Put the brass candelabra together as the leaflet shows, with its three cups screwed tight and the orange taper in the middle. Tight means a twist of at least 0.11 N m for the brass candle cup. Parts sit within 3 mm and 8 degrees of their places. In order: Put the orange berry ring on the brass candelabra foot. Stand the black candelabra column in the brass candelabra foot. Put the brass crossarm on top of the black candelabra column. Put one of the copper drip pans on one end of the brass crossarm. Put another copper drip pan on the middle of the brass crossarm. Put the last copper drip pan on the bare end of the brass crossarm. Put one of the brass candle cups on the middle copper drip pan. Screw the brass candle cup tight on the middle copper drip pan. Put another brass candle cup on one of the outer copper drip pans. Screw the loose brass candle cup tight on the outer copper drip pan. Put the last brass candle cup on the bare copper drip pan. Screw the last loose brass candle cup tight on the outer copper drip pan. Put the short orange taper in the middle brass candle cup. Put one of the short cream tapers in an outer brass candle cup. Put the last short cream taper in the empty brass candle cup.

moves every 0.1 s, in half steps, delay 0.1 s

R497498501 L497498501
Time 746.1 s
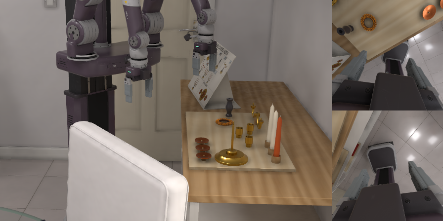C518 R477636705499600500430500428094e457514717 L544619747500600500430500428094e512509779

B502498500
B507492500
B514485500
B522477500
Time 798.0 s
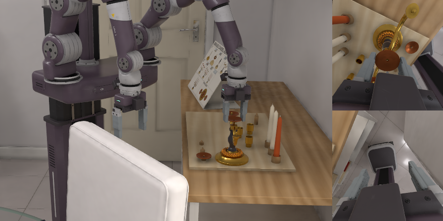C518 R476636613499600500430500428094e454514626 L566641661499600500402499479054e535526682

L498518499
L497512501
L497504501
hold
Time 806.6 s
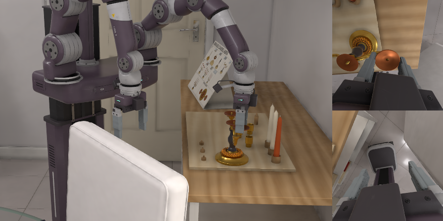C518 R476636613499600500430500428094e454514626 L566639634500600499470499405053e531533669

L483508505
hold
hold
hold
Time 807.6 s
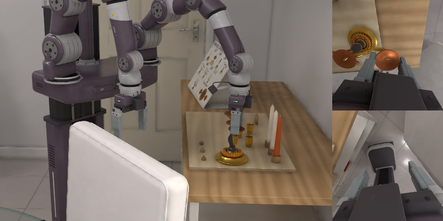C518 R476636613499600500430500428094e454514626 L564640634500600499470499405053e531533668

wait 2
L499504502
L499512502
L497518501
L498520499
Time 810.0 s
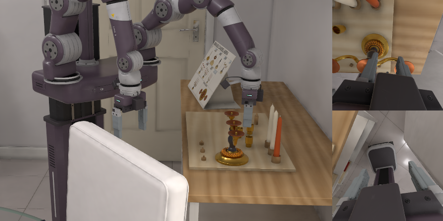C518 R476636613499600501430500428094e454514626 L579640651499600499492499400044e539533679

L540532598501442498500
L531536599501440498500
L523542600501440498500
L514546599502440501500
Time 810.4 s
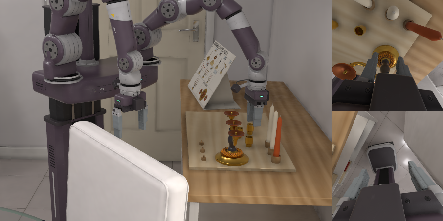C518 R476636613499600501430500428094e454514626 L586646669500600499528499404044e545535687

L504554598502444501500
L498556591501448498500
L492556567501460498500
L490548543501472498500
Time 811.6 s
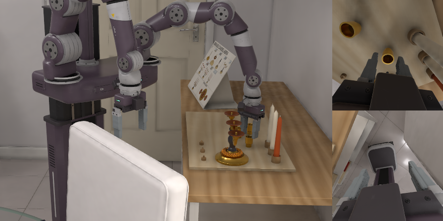C518 R476636614499600500430500428094e454514626 L588670692500600500570500428044e555552699

L496520499
hold
hold
L497496501498500499460
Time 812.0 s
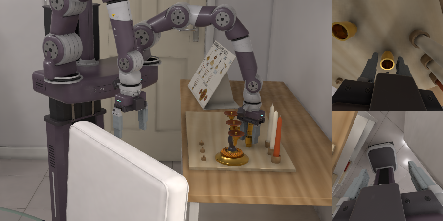C518 R476636614499600500430500428094e454514626 L587673691500600500570500428044e556554699

L497498501500500500460
L498498499500500500464
L498498499
L498496499
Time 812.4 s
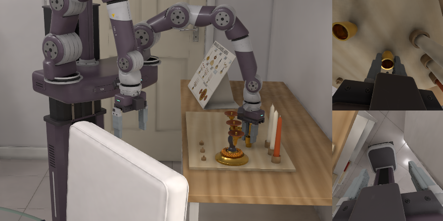C518 R476636614499600500430500428094e454514626 L587673691500600500570500428028e556554699

L497486501
L497474501
L498464499
L498460499
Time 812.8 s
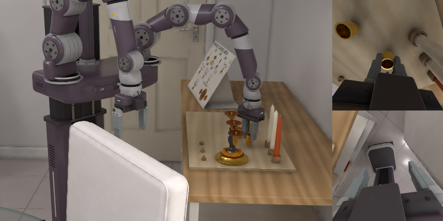C518 R476636613499600500430500428094e454514626 L587670691500600500570500428028e555552700

L498472499
hold
hold
hold
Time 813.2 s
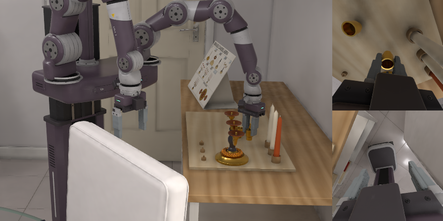C518 R476636613499600500430500428094e454514626 L587665691500600500570500428028e554548700

L498474499500486500500
L498446495500470500500
L496418482500450500500
L491404467500432500500
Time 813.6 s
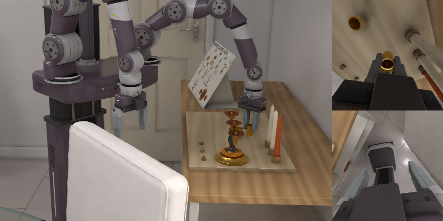C518 R476636614499600500430500428094e454514626 L587658691500600500579500439028e553543700

L486402450500420500500
L478410439500414500500
L464422429499412502500
L449436425499412502500
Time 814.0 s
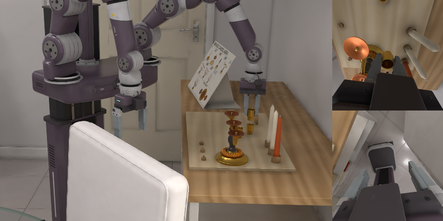C518 R476636613499600500430500428094e454514626 L584639680501600500600499493028e544529696

L428454429499416502500
L414470438499422502500
L420490457499438502500
L436506476500456500500
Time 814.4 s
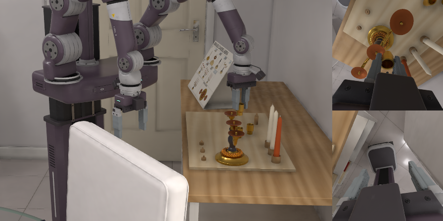C518 R476636613499600500430500428094e454514626 L570631666500600500587500549028e533520689

L463510491500478500500
L486504497499492502500
hold
hold
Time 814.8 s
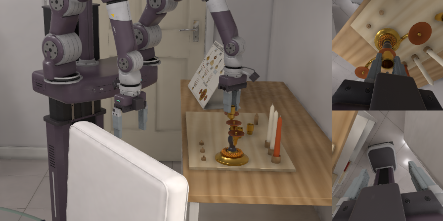C518 R476636613499600500430500428094e454514626 L564633664500600500579500562028e529519686

L505502491
L512504485
L512510485
L508510490
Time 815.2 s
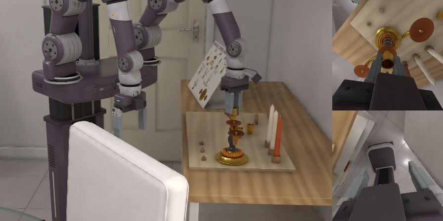C518 R476636613499600500430500428094e454514626 L566634662499600500579500562028e531521685

L502506494
hold
L497498501
hold
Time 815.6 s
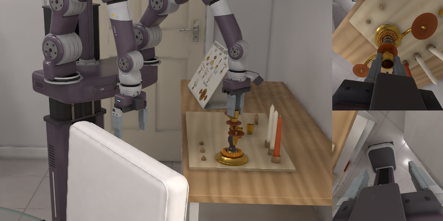C518 R476636613499600500430500428094e454514626 L566635661500600500579500562028e532522684

hold
L497504501
L497510501
L497512501
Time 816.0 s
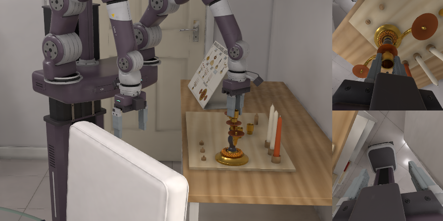C518 R476636613499600500430500428094e454514626 L566636661500600500579500562028e532523684

L497510501
L497504501
hold
hold
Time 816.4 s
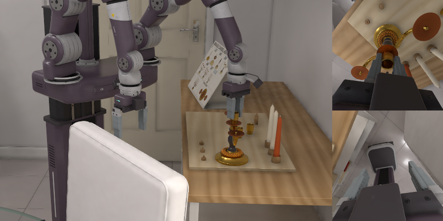C518 R476636613499600500430500428094e454514626 L566637661500600500579500562028e533524684

L497502503500550500500
L497502503500600500500
L497502503500622500500
L497502503500624500500
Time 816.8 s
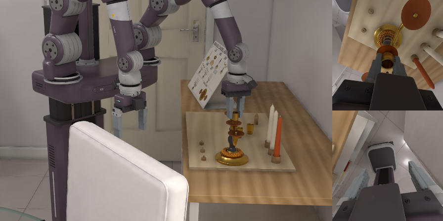C518 R476636613499600500430500428094e454514626 L566638661500600500600500509028e533524684

L497502503500624500500
L499502504500624500500
L499500504500624500500
L499500504500624500500
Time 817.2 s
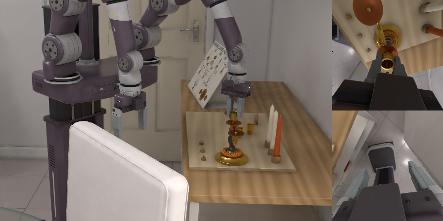C518 R476636613499600501430500428094e454514626 L566638661500600500570500428028e533524684

L499500504500624500500
L499500504500624500500
L499500504500624500500
L499500504500624500500
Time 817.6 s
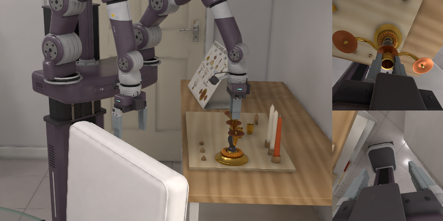C518 R476636613499600501430500428094e454514626 L566638661500600500487500401028e533524684

L499500504500624500500
L499500504500624500500
L499500504500624500500
L499500502500624500500
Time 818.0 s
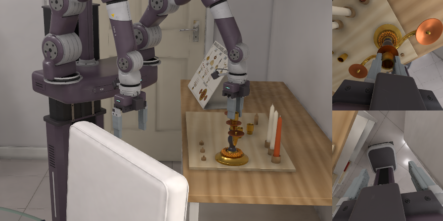C518 R476636613499600501430500428094e454514626 L566638661500600499421499439028e533524684

L499500502500624500500
L499500502501622498500
L499500502501622498500
L499500502500624500500
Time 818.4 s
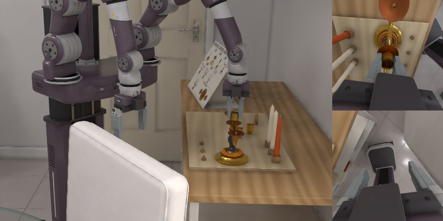C518 R476636613499600500430500428094e454514626 L566638661500600500406500535028e532524684

L499500502500624500500
L499500502500622500500
L499500502500622500500
L499500502500616500500
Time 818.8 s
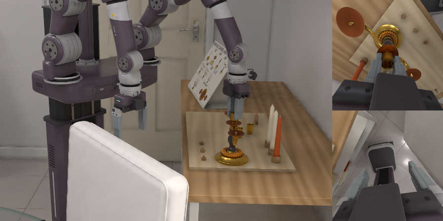C518 R476636613499600500430500428094e454514626 L566638661500600500469500595028e532524684

L497500501500586500500
L497500501500550500515
L497500501500522500510
hold
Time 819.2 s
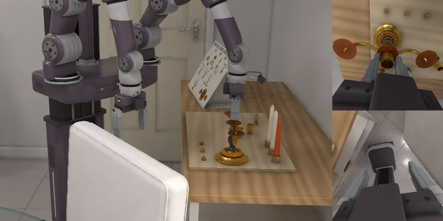C518 R476636613499600500430500428094e454514626 L566638661499600500512500599043e532525684

hold
hold
hold
L499498502500450500500
L499498502501400498500
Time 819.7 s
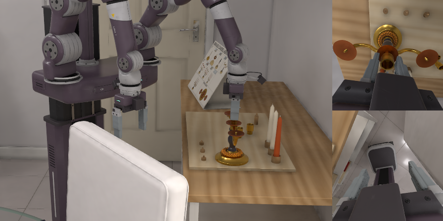C518 R476636613499600500430500428094e454514626 L566638661499600500500500600038e533525684

L499498502501378498500
L498498499500376500500
L498498499500376500500
L499498502500378500500
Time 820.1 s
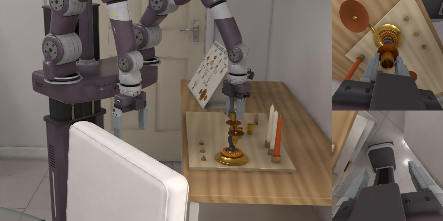C518 R476636613499600500430500428094e454514626 L566638661500600500429500570038e532525684

L499498502500378500500
Re499500502 L497498501500376500500e506496496
L497498501500376500500
L497498501500378500500
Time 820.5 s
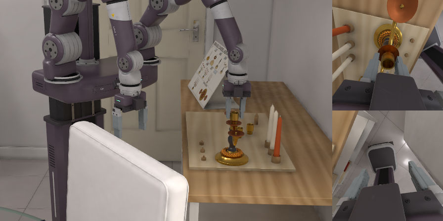C518 R476636613499600500430500428094e454514626 L567638661500600500403500477038e533524683

L497500501500378500500
L497498501500378500500
L497498501500376500500
L497498501500376500500
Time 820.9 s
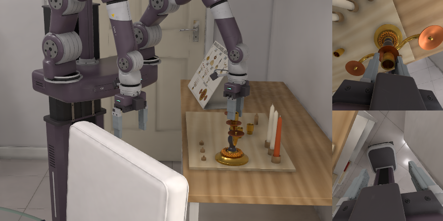C518 R476636613499600500430500428094e454514626 L567638661500600500447500415038e533524683

L497498501500378500500
L497498501500378500500
L497498501500378500500
L497498501500376500500
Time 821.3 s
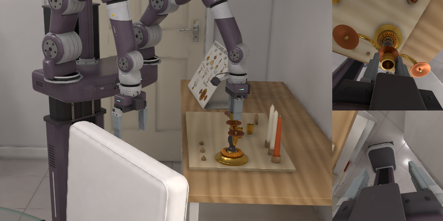C518 R476636613499600500430500428094e454514626 L566638661500600500533500406038e533524684

L496498500500376500500
L496498500500378500500
L497498501501378498500
L498498499501376498500
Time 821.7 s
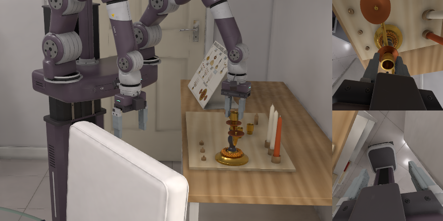C518 R476636613499600500430500428094e454514626 L566638661500600500594500467038e533524684

L498498499500378500500
L498498499500384500500
L497498501500414500500
L498498499501450498462
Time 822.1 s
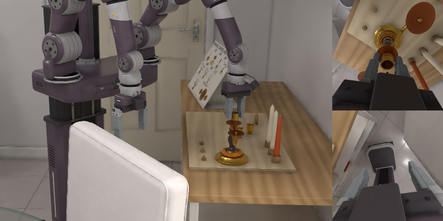C518 R476636613499600500430500428094e454514626 L566638661499600500587500549038e533524684

L500498500501480498500
hold
L500498500498500499500
hold
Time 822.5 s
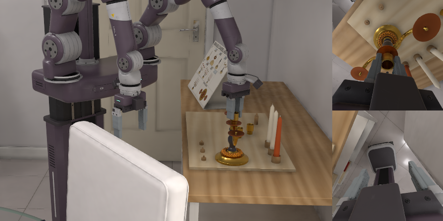C518 R476636613499600500430500428094e454514626 L566638661500600500579500561028e533524683

hold
L497498501500550500500
L497498501500600500500
L497498501500622500500
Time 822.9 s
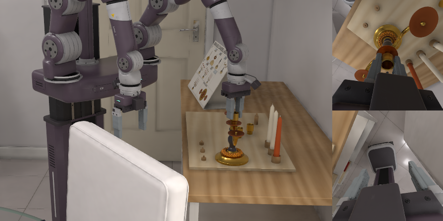C518 R476636613499600500430500428094e454514626 L566638661500600500591500541028e533524684

L497498501500622500500
L497498501500622500500
L497498501500624500500
L497498501500624500500
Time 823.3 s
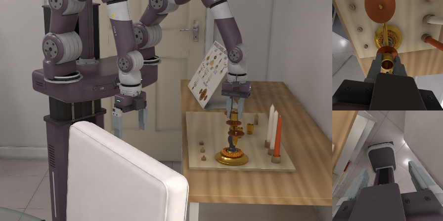C518 R476636613499600500430500428094e454514626 L567638661500600500584500445028e533524684

L497498501500624500500
L497498503500622500500
L497498503500622500500
L497498503500624500500
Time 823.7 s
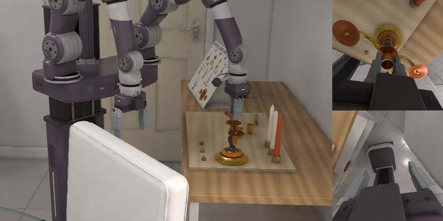C518 R476636613499600501430500428094e454514626 L567638661500600500520500402028e533524684

L497498503500624500500
L497498503500622500500
L497498503500622500500
L497498503500624500500
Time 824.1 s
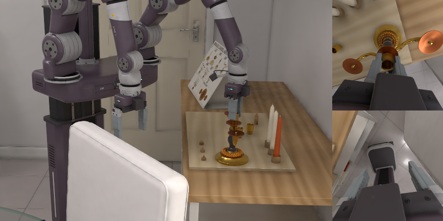C518 R476636613499600501430500428094e454514626 L567638661500600500436500423028e533524684

L497498503500624500500
L499498504500622500500
L499498504500622500500
L499498504500622500500
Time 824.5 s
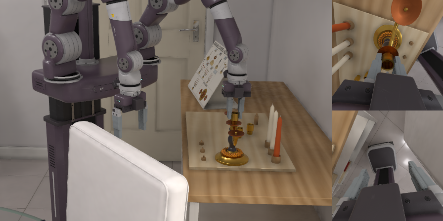C518 R476636613499600501430500428094e454514626 L566638660500600499400500502028e533525684

L499498504500624500500
L499498504501624498500
L499498504501622498500
L500498504501622498500
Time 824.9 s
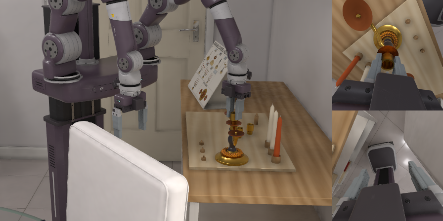C518 R476636613499600501430500428094e454514626 L566638661500600500440500580028e532525684

L499498502500616500500
L499498502500586500500
L499498502500550500514
L499498502500520500510
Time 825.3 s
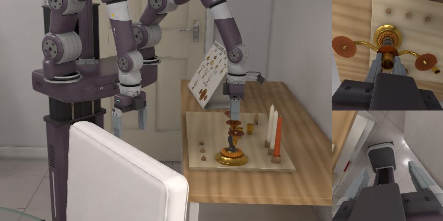C518 R476636613499600500430500428094e454514626 L566638661500600500510500600042e532525684

L499498502500506500500
hold
hold
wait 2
L497498501500450500500
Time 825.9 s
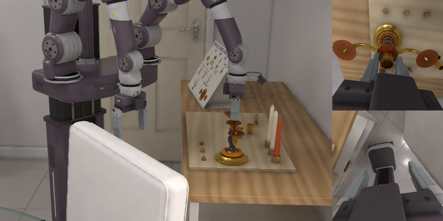C518 R476636613499600500430500428094e454514626 L566638661500600500512500599038e533525684

L498498499501400498500
L500498500501378498500
L499498502500376500500
L499498502500378500500
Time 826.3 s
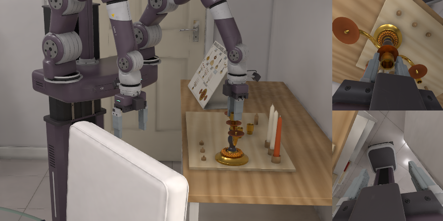C518 R476636613499600500430500428094e454514626 L566638661500600500456500590038e532525684

L497498501500378500500
L497498501500378500500
L497498501500376500500
L499498502500376500500
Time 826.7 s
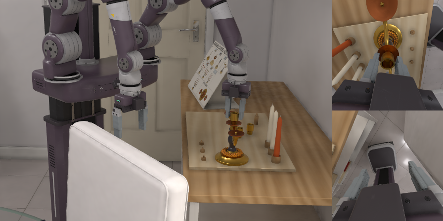C518 R476636613499600500430500428094e454514626 L566638661500600500401500511038e532525684

L497498501500378500500
L497498501500378500500
L497498501500376500500
L497498501500376500500
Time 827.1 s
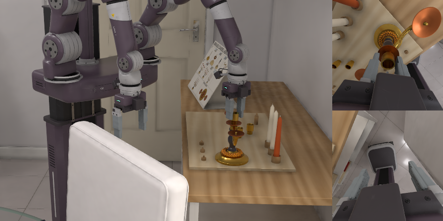C518 R476636613499600500430500428094e454514626 L566638661500600500429500429038e532525684

L497498501500378500500
L497498501500378500500
L497498501500376500500
L497498501500378500500
